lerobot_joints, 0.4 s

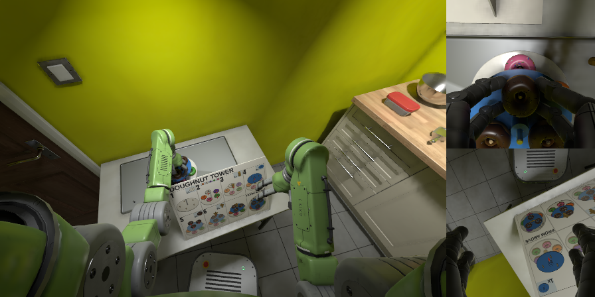R joints -5 -59 92 83 109 160 25, 348 -172 281, 0 0 -100, 0 100 0, 126, tips 18 -74 147, 18 74 147, -18 74 147, -18 -74 147. L joints 11 3 33 59 138 124 60, 495 273 87, -8 -4 -100, -40 92 0, 34, tips 18 25 146, 18 -25 146, -18 -26 146, -18 26 146. Torso joints 848. Base. Camera 105 7 884, 58 5 -81, 8 -100 0
{"right_j1.pos": -5.4, "right_j2.pos": -58.6, "right_j3.pos": 92.2, "right_j4.pos": 83.5, "right_j5.pos": 109.3, "right_j6.pos": 160.1, "right_j7.pos": 24.7, "right_grip.pos": 100, "right_thumb_x.pos": 18.4, "right_thumb_y.pos": -73.9, "right_thumb_z.pos": 146.7, "right_index_x.pos": 18.4, "right_index_y.pos": 73.7, "right_index_z.pos": 146.7, "right_middle_x.pos": -18.4, "right_middle_y.pos": 73.7, "right_middle_z.pos": 146.7, "right_ring_x.pos": -18.4, "right_ring_y.pos": -73.7, "right_ring_z.pos": 146.7, "left_j1.pos": 10.9, "left_j2.pos": 2.8, "left_j3.pos": 33.0, "left_j4.pos": 58.8, "left_j5.pos": 138.0, "left_j6.pos": 123.8, "left_j7.pos": 59.8, "left_grip.pos": 27, "left_thumb_x.pos": 18.5, "left_thumb_y.pos": 24.8, "left_thumb_z.pos": 146.1, "left_index_x.pos": 18.4, "left_index_y.pos": -25.5, "left_index_z.pos": 146.0, "left_middle_x.pos": -18.4, "left_middle_y.pos": -25.9, "left_middle_z.pos": 146.2, "left_ring_x.pos": -18.4, "left_ring_y.pos": 26.0, "left_ring_z.pos": 146.1, "t1.pos": 847.5, "forward.pos": 0.0, "left.pos": 0.0, "turn_left.pos": 0.0}

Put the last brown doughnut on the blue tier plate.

{"right_j1.pos": -5.4, "right_j2.pos": -58.5, "right_j3.pos": 92.2, "right_j4.pos": 83.3, "right_j5.pos": 109.3, "right_j6.pos": 160.1, "right_j7.pos": 24.7, "right_grip.pos": 100, "right_thumb_x.pos": 18.4, "right_thumb_y.pos": -73.8, "right_thumb_z.pos": 146.7, "right_index_x.pos": 18.4, "right_index_y.pos": 73.6, "right_index_z.pos": 146.7, "right_middle_x.pos": -18.4, "right_middle_y.pos": 73.6, "right_middle_z.pos": 146.7, "right_ring_x.pos": -18.4, "right_ring_y.pos": -73.6, "right_ring_z.pos": 146.7, "left_j1.pos": 11.0, "left_j2.pos": 2.9, "left_j3.pos": 32.6, "left_j4.pos": 58.8, "left_j5.pos": 138.3, "left_j6.pos": 123.4, "left_j7.pos": 60.1, "left_grip.pos": 29, "left_thumb_x.pos": 18.5, "left_thumb_y.pos": 26.0, "left_thumb_z.pos": 146.3, "left_index_x.pos": 18.4, "left_index_y.pos": -27.0, "left_index_z.pos": 146.1, "left_middle_x.pos": -18.4, "left_middle_y.pos": -27.4, "left_middle_z.pos": 146.1, "left_ring_x.pos": -18.4, "left_ring_y.pos": 27.5, "left_ring_z.pos": 146.1, "t1.pos": 847.5, "forward.pos": -0.1, "left.pos": 0.1, "turn_left.pos": 0.0}
